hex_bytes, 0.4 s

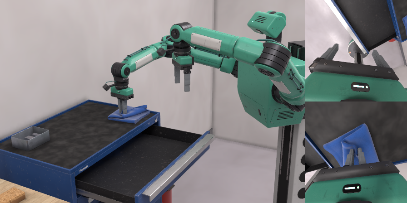R -165 706 1894, 0 100 0, -78 0 63, 13. L 105 477 1569, 0 100 0, -25 0 97, 110. Camera 1702, -1 33 94, 100 3 0

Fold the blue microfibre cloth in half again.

7FD7847FF800800800F0D800800800800800800000
